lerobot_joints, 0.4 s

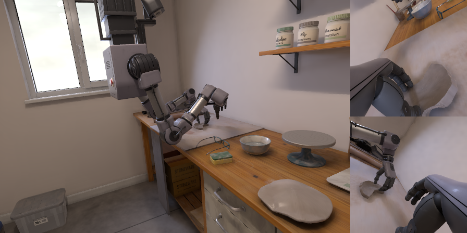R joints 8 3 123 49 -84 -37, 496 -122 161, 26 36 -90, 52 73 44, 55, tips 15 12 124, 24 82 125, 5 82 125, -14 82 122, -35 82 109. L joints 23 -5 90 28 -92 -56, 548 140 39, 2 -2 -100, -45 89 -2, 38, tips 16 -20 124, 23 -73 126, 5 -73 125, -13 -72 122, -33 -72 110. Torso joints 676. Base. Camera -253 -1138 468, 40 88 -24, 90 -43 -9
{"right_j1.pos": 8.4, "right_j2.pos": 3.1, "right_j3.pos": 122.9, "right_j4.pos": 49.1, "right_j5.pos": -83.6, "right_j6.pos": -36.7, "right_grip.pos": 57, "right_thumb_x.pos": 14.9, "right_thumb_y.pos": 11.8, "right_thumb_z.pos": 124.1, "right_index_x.pos": 23.7, "right_index_y.pos": 81.8, "right_index_z.pos": 125.1, "right_middle_x.pos": 5.0, "right_middle_y.pos": 81.7, "right_middle_z.pos": 125.1, "right_ring_x.pos": -13.9, "right_ring_y.pos": 82.1, "right_ring_z.pos": 121.7, "right_little_x.pos": -35.4, "right_little_y.pos": 82.2, "right_little_z.pos": 109.4, "left_j1.pos": 22.6, "left_j2.pos": -5.0, "left_j3.pos": 89.7, "left_j4.pos": 28.3, "left_j5.pos": -91.9, "left_j6.pos": -55.7, "left_grip.pos": 40, "left_thumb_x.pos": 16.1, "left_thumb_y.pos": -19.6, "left_thumb_z.pos": 124.1, "left_index_x.pos": 22.8, "left_index_y.pos": -72.6, "left_index_z.pos": 125.5, "left_middle_x.pos": 5.0, "left_middle_y.pos": -73.1, "left_middle_z.pos": 125.3, "left_ring_x.pos": -13.0, "left_ring_y.pos": -71.6, "left_ring_z.pos": 121.6, "left_little_x.pos": -33.2, "left_little_y.pos": -71.7, "left_little_z.pos": 109.7, "t1.pos": 676.2, "forward.pos": 0.0, "left.pos": 0.0, "turn_left.pos": 0.0}

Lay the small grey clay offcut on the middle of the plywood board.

{"right_j1.pos": 8.3, "right_j2.pos": 3.1, "right_j3.pos": 123.2, "right_j4.pos": 49.1, "right_j5.pos": -83.7, "right_j6.pos": -36.4, "right_grip.pos": 57, "right_thumb_x.pos": 14.8, "right_thumb_y.pos": 12.0, "right_thumb_z.pos": 124.2, "right_index_x.pos": 23.6, "right_index_y.pos": 81.8, "right_index_z.pos": 125.1, "right_middle_x.pos": 5.0, "right_middle_y.pos": 82.3, "right_middle_z.pos": 125.1, "right_ring_x.pos": -14.2, "right_ring_y.pos": 82.3, "right_ring_z.pos": 121.7, "right_little_x.pos": -35.2, "right_little_y.pos": 82.4, "right_little_z.pos": 109.3, "left_j1.pos": 21.9, "left_j2.pos": -4.8, "left_j3.pos": 89.2, "left_j4.pos": 28.5, "left_j5.pos": -91.2, "left_j6.pos": -56.2, "left_grip.pos": 24, "left_thumb_x.pos": 12.8, "left_thumb_y.pos": -24.5, "left_thumb_z.pos": 125.0, "left_index_x.pos": 22.8, "left_index_y.pos": -71.6, "left_index_z.pos": 126.1, "left_middle_x.pos": 5.0, "left_middle_y.pos": -70.9, "left_middle_z.pos": 125.6, "left_ring_x.pos": -13.0, "left_ring_y.pos": -74.6, "left_ring_z.pos": 121.6, "left_little_x.pos": -34.2, "left_little_y.pos": -74.7, "left_little_z.pos": 109.7, "t1.pos": 675.1, "forward.pos": 0.1, "left.pos": -0.1, "turn_left.pos": 0.0}
